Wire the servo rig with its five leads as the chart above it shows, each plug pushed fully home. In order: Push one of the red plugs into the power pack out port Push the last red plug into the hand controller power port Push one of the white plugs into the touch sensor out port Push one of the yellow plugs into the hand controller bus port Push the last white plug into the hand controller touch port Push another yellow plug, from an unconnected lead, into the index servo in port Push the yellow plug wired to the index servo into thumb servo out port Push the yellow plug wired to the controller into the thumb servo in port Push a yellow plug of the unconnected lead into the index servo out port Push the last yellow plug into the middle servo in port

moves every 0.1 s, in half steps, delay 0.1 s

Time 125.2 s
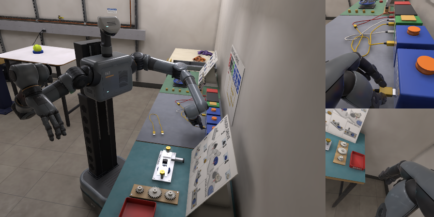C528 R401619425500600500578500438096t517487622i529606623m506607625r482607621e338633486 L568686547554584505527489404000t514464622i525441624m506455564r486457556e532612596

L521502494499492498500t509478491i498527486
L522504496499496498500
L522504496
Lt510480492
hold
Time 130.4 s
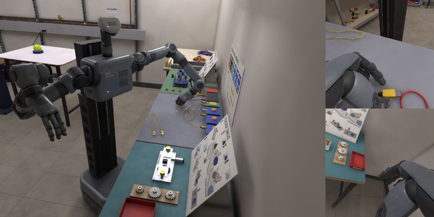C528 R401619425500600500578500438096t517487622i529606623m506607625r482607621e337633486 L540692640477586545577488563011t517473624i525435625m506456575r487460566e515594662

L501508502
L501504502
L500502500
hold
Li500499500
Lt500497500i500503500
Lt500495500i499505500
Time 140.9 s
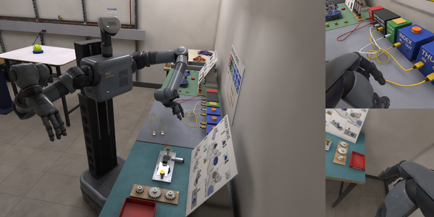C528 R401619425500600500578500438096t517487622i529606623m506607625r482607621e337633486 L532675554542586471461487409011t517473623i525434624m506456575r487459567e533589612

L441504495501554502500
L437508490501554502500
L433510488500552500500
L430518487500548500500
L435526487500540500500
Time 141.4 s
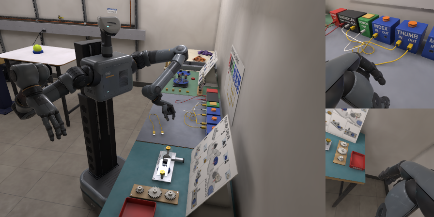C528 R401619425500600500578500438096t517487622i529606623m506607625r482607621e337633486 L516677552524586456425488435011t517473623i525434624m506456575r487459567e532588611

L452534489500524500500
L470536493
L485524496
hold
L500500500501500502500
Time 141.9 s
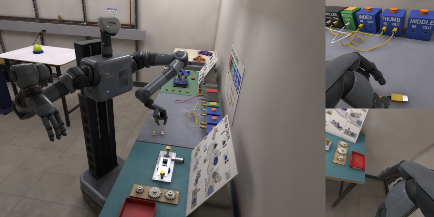C528 R401619425500600500578500438096t517487622i529606623m506607625r482607621e337633486 L505684549515586452414488451011t517473623i525434624m506456575r487459567e532594601

hold
L500500500
L502502499
L504508492500504500500
L506516485500506500500
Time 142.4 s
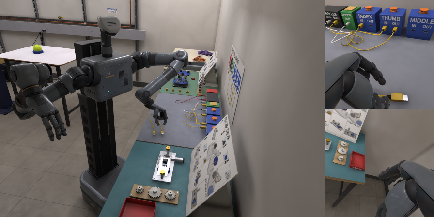C528 R401619425500600500578500438096t517487622i529606623m506607625r482607621e337633486 L505685549515587452414488451011t517473623i525434624m506456575r487459567e533594601

L508522484500508500500
L508524484500510500500
L505524486500508500500
L504522489500506500500
L504520495
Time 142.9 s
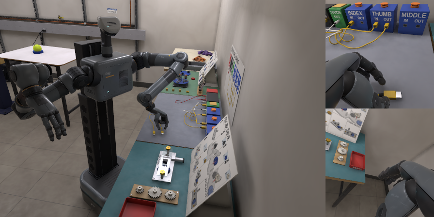C528 R401619425500600500578500438096t517487622i529606623m506607625r482607621e337633486 L506691544511587451410488458011t517473623i525434624m506456575r487459567e532597599

L503518498
L502516499
L500512500
hold
Li500499500
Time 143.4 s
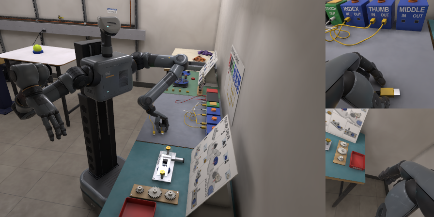C528 R401619425500600500578500438096t517487622i529606623m506607625r482607621e337633486 L507695544511586451410488459011t517473623i525434624m506456575r487459567e532599598

Lt500496500i500503500m500500499r500500499
Lt501492499i500507499m500500497r500500497
Lt501486497i499512497
Lt502478492i499520492m500500497r500500497
Lt502475490i498521490m500500497r500500497
L503504500m500500497r500500497
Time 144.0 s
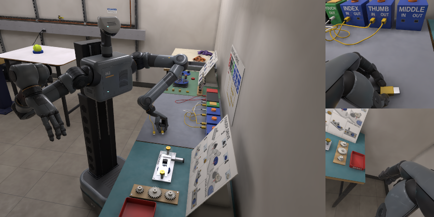C528 R401619425500600500578500438096t517487622i529606623m506607625r482607621e337633486 L507695543511586451410488459002t518467622i525441623m506456572r487459564e532599598

L503504500500500500500m500500497r500500497
Lt503477491i498521491m500500497r500500497
L502502503m500500497
L502490503m500500497r500499497
L505476504
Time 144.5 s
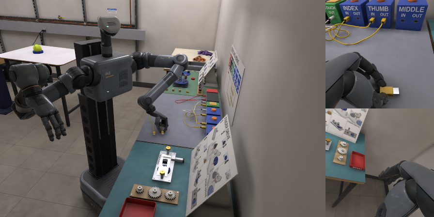C528 R401619425500600500578500438096t517487622i529606623m506607625r482607621e337633486 L507695543510586451410487459000t517466622i525441623m506456567r487459559e532599598

L514460509t505480493i498519491m500499498
L527452519500496500500t505488496i499512495m500499498r500499499
L544452532500482500500t505493498i499508497e499452556
L558456544500468500500r500499499
L562466546500456500500t504490497i499510496
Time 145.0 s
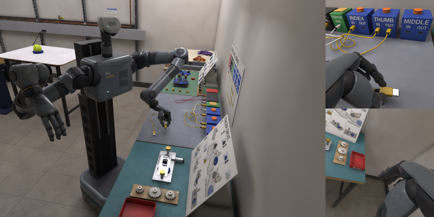C528 R401619425500600500578500438096t517487622i529606623m506607625r482607621e337633486 L515683549515586452414487451002t516466622i525441624m506455563r486458557e532588612

L561476541500450500500t503487496i499513495
L559482538502448499500t504484495i499515494
L558486537502448499500t503485496i499513495
L557490535500446500500t503491498i499508497
L557496535500446500500
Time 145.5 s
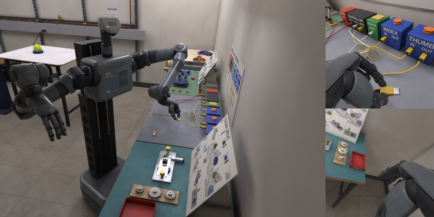C528 R401619425500600500578500438096t517487622i529606623m506607625r482607621e337633486 L530678560533586462442488420001t517466623i525441623m506455563r486457556e532587620

L558498534502448499500t503488496i499511496
L560500533500448500500t503485495i499514495
L565502533500448500500t503488496i499511496
L568506534502450499500t503486495i499514494e502506506
L569510535502454499500t504483494i499517493e502508499
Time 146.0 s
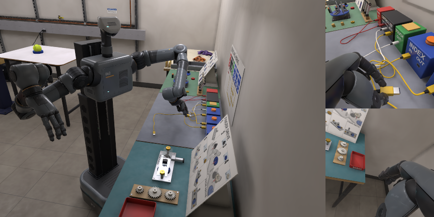C528 R401619425500600500578500438096t517487622i529606623m506607625r482607621e337633486 L547677570547587483488488402002t517466623i525441624m506455563r486457556e532589624

L570512533500462500500t504480492i498519491
L561514524499478498500t504477491i498521490
L549516515499492498500t505476490i498522489
L532522506500498500500t505480492i498520491
L519526498t505487496i499513495
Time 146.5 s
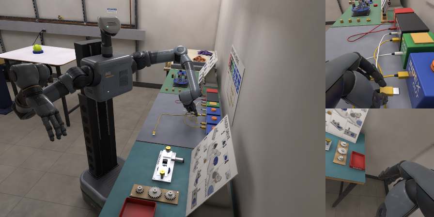C528 R401619425500600500578500438096t517487622i529606623m506607625r482607621e337633486 L564681578550586497516488402001t516465623i525441623m506455563r486457556e533592624

L510522497t504491497i499510496
L508516497t504492498i499509497
L504510499
hold
Lt503488497i499510497
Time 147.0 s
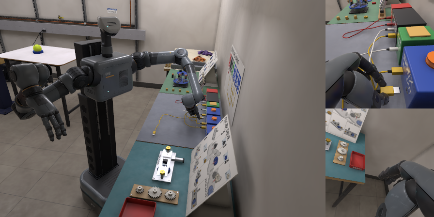C528 R401619425500600500578500438096t517487622i529606623m506607625r482607621e337633486 L567686577550586498516488402002t518467623i525441624m506455563r486457556e533595622

L500500500
hold
hold
L504500499500502500500t502489497i499512496
L508500497
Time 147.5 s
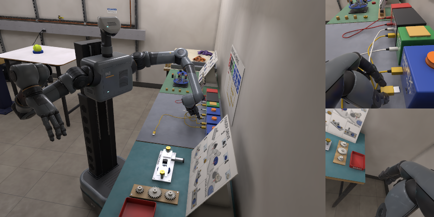C528 R401619425500600500578500438096t517487622i529606623m506607625r482607621e337633486 L567686577550586498516488402002t518466623i525440624m506455563r486457556e533595622

L509500496500502500500
L506500495
L503500498
hold
hold
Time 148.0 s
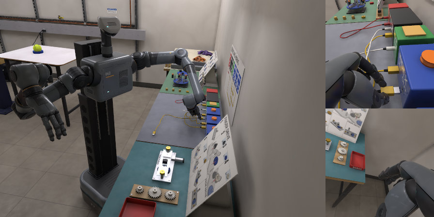C528 R401619425500600500578500438096t517487622i529606623m506607625r482607621e337633486 L569686576550586497515488402002t518466624i525441624m506455563r486457556e533595621

L504498502
L508498501
L510500500
L507500500
L504500499
L506500501
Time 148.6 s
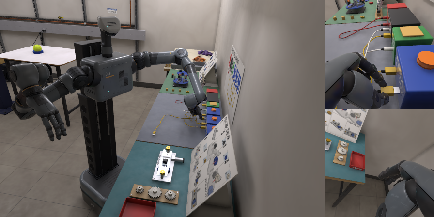C528 R401619425500600500578500438096t517487622i529606623m506607625r482607621e337633486 L571686577550586497515488402002t518466624i525441624m506455563r486457556e533595621

L507500500
L510500500t503487496i499512495
Lt504484495i499515494
Lt504482493i499518492
Lt504479492i498520491
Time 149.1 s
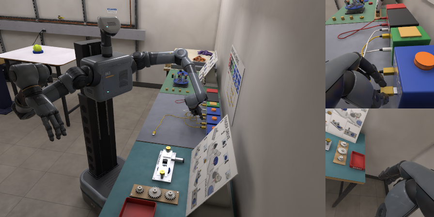C528 R401619425500600500578500438096t517487622i529606623m506607625r482607621e337633486 L572686577550587497515488402002t517466623i525441624m506455563r486457556e533596621

Lt504477490i498522489
Lt505475489i498525487
L506502498500490500500
L511502494500482500500t506478491i498522489
L514502492500478500500t507476490i498525487
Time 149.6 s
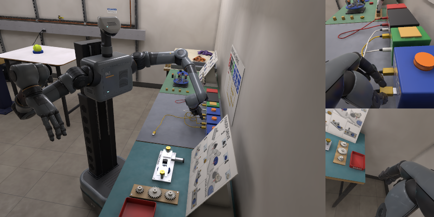C528 R401619425500600500578500438096t517487622i529606623m506607625r482607621e337633486 L573686577550586498518488402000t516465623i525441624m506455563r486457556e534596620

L515502494500478500500
L518504494499484498500
L519504496499492498500
L520504497
L518504497
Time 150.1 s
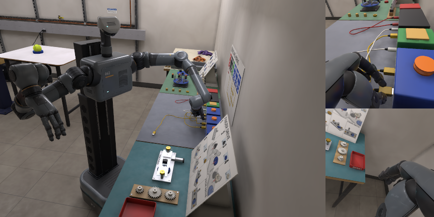C528 R400619425500600500578500438096t517487622i529606623m506607625r482607621e337633486 L574686576550586506533488406000t515463622i525441624m506455563r486457556e534599616

Lt510478491
hold
hold
L504504499t505489497i499514495
L494504502t499500500i500501500
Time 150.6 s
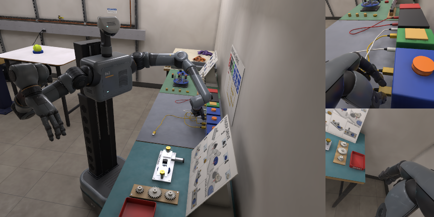C528 R400619425500600500578500438096t517487622i529606623m506607625r482607621e337633486 L575686575550586506533488406000t515463622i525440624m506455563r486457556e534599616

L493504500500500500500t499501500i500499500
L492502499i500498500
L488500501t500501499i500498499
L485494504t500502500i500498500
L482480503t500503500i500498500
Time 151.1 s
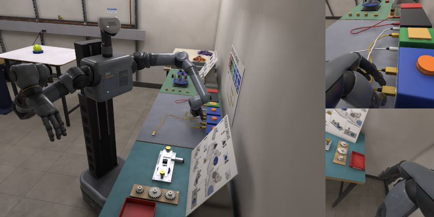C528 R401619425500600500578500438096t517487622i529606623m506607625r482607621e337633486 L572686576550586506533488406004t514466622i525437624m506455563r486457556e534598617

L478468501t500504500i500499500m500500501r500500501
L462466499t502505501m500501505r500501505
L442470493500502500500t502505501i500499500m500502507r500501506
L425474484500520500500m500502508r500501505
L418480477501540502500t501502501m500500506r500501505
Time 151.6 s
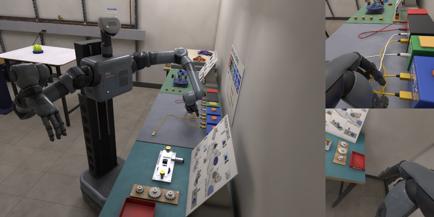C528 R401619425500600500578500438096t517487622i529606623m506607625r482607621e337633486 L562679575551586505530487406009t516471623i525435624m506457569r487458561e533594620

L419486476501550502500m500499504r500501504e496474501
L426492478500554500500m500499503r500501504
L434496479500556500500
L440498480501556502500
L446498481501556502500
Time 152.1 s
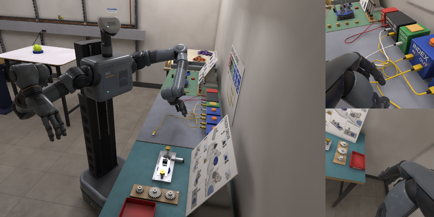C528 R401619425500600500578500438096t517487622i529606623m506607625r482607621e337633486 L541676568547586480481488403011t516473624i525435624m506456575r487460567e532588621

L448498481500556500500
L450500480500556500500
L450500480500558500500
L450502480500558500500
L447504480500556500500e498486504
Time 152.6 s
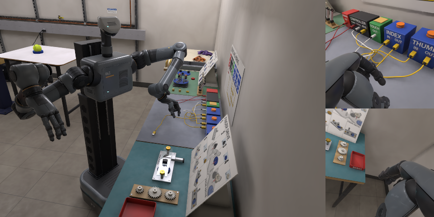C528 R401619425500600500578500438096t517487622i529606623m506607625r482607621e337633486 L527675561530586459433488426011t516473624i525435624m506456575r487460567e531585623

L448504477500556500500e497484500
L449504476500554500500e496482495
L451506475498546501500e487446450
L455508477498538501500e464396382
L460508477500534500500e426370336
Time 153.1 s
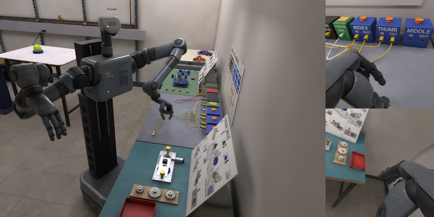C528 R401619425500600500578500438096t517487622i529606623m506607625r482607621e337633486 L512677555507586449407487466011t516473624i525435624m506456575r487460567e530579618

L458510477503534500500e401398332
L444516472503534500500e422458371
L445526474502526499500e465512411
L461534482500512500500e494540439
L480528490
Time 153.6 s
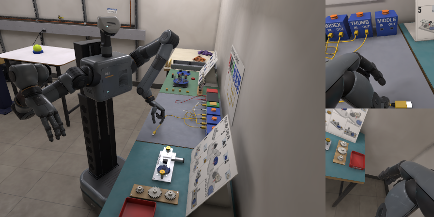C528 R401619425500600500578500438096t517487622i529606623m506607625r482607621e337633486 L498683547493586450401488494011t516473624i525435624m506456575r487460567e513564578

L491512494
hold
L498500501
hold
L501506494
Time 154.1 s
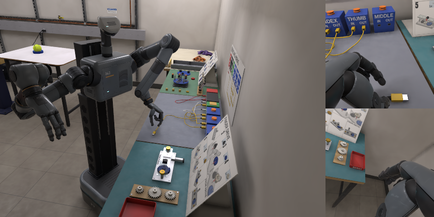C528 R401619425500600500578500438096t517487622i529606623m506607625r482607621e337633486 L496685547493586450401488494011t516473624i525435624m506456575r487460567e513566577

L498514484
L494522479
L494524479
L495524484501500502500
L497524490
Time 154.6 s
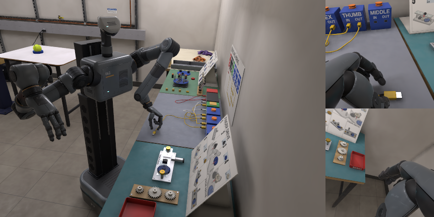C528 R401619425500600500578500438096t517487622i529606623m506607625r482607621e337633486 L495690542492586450401488494011t516473624i525435624m506456575r487460567e513571573

L498522494
L499518498
L500512500
hold
Li500499501
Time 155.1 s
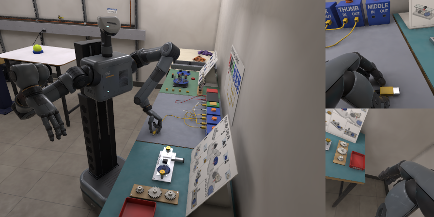C528 R401619425500600500578500438096t517487622i529606623m506607625r482607621e337633486 L495694541492587451401487494011t516473624i525435624m506456575r487460567e514576570

Lt501501500
Lt501499500
Lt500494500i499504500
Lt500494500i500505500
Lt500495500
Lt500495500i500505500
Lt500495500
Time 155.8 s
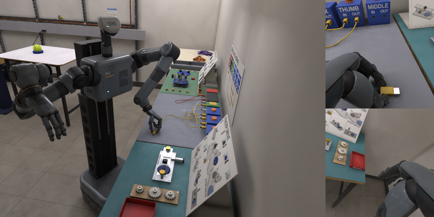C528 R401619425500600500578500438096t517487622i529606623m506607625r482607621e337633486 L495694541492587450401487494004t517468624i525439625m506456575r487460567e514576570

Lt500493498i499506498
Lt502483494i499516493m500500497r500500497
Lt503474488i498525487
Lt503472488i498525487m500500497r500500497
Lt504471488i498525488m500500497r500500497
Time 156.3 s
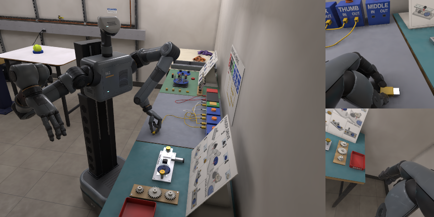C528 R401619425500600500578500438096t517487622i529606623m506607625r482607621e337633486 L495694541492586450401487494000t516466623i524442624m506456572r487460564e514576570

Lt505472489m500500497r500500497
Lm500500497r500500497
L501494502i498526487m500500497r500500497
L503480500
L513464498500498500500t507477491i498523489m500500497r500499497
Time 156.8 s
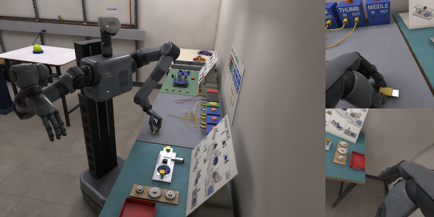C528 R401619425500600500578500438096t517487622i529606623m506607625r482607621e337633486 L495693541492587451401487493000t513464623i525442625m506456568r487460560e514575570

L528454497500496500500t508485495i499516493m500500497
L542454496500482500500t508489497i499512496m500500497r500499498
L557460492500462500500r500499499
L562472489500450500500t505486496i499514495m500499498r500499499e501482522
L556482488500448500500t504483494i499517493m500499499r500499499
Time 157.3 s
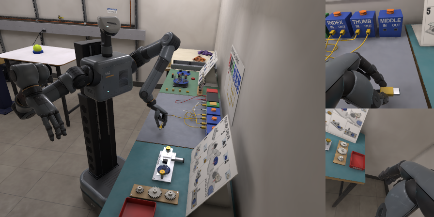C528 R401619425500600500578500438096t517487622i529606623m506607625r482607621e337633486 L506682540502586450404487474001t517466624i525441625m506456564r487458557e514564580

L550490487499448498500t503480493i498520491
L549494488500446500500t504478491i498522489
L548498491500446500500t505475490i498524488
L547498489502446499500t507472488i498526486
L544500489502446499500i498526487
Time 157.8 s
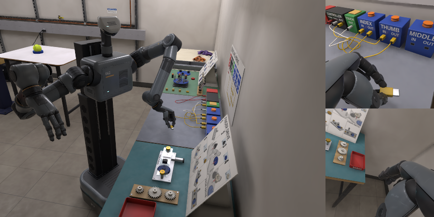C528 R401619425500600500578500438096t517487622i529606623m506607625r482607621e337632486 L521680537527586457429487430000t515465623i524442624m506455563r486457556e516566581

L544502489500446500500
L546504488500446500500
L546506488500446500500
L550508487499446498500
L555508486499446498500
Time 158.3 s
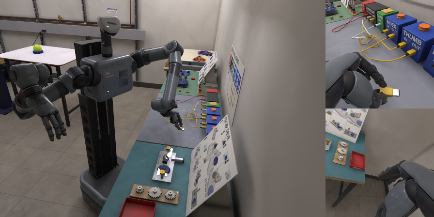C528 R401619425500600500578500438096t517487622i529606623m506607625r482607621e337633486 L534681534544587477474488404000t515465623i524442625m506455563r486457556e519575578

L559510485500450500500
L564512485500452500500
L563516487499464498500
L557516489499482498500
L547514492499494498500
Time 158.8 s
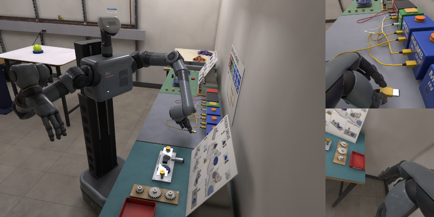C528 R401619425500600500578500438096t517487622i529606623m506607625r482607621e337633486 L552685531550586497515488402000t515465623i524442625m506455563r486457556e521591574

L539510495
L529504495t509477491i498523489
L522500496t508484494i498516493
L513500498498500501500t508488496i499512495
L504500499
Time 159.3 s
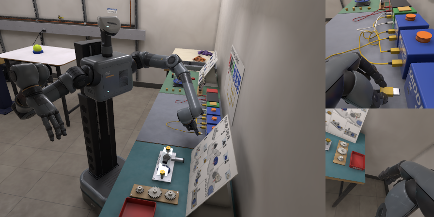C528 R401619425500600500578500438096t517487622i529606623m506607625r482607621e337633486 L559686530551586497516488402001t517466623i525442625m506455563r486457556e521594573

L500498500500500500500t505486496
Lt503487496
L500500500
L502500499502502499500
L506500498506508498500
